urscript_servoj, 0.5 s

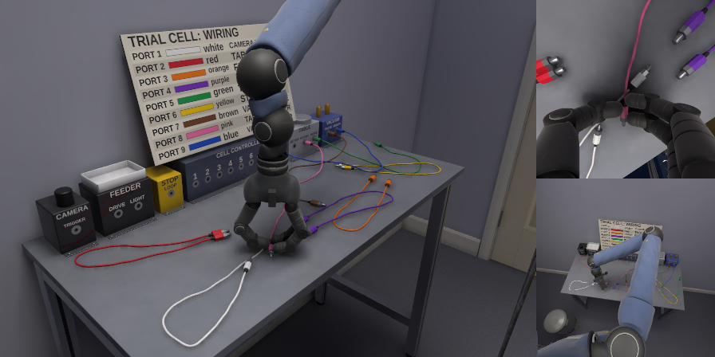R joints 89 34 -120 117 -63 -15 -30, 590 -147 9, 0 0 -100, -94 -35 0, 3, tips 0 -15 158, 15 8 160, -15 12 160. Torso joints 790. Camera 329 552 505, 33 -85 -41, -93 -36 0
servoj([1.5519, 0.5890, -2.1000, 2.0441, -1.0931, -0.2592, -0.5317])
rq_move(249)
set_thumb([0.000, -0.015, 0.158])
set_index([0.015, 0.008, 0.160])
set_middle([-0.015, 0.012, 0.160])
set_torso([0.790])

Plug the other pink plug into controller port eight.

servoj([1.6318, 0.6475, -2.0902, 2.1232, -1.1310, -0.2124, -0.5045])
rq_move(255)
set_thumb([0.000, -0.010, 0.156])
set_index([0.015, 0.005, 0.158])
set_middle([-0.015, 0.009, 0.159])
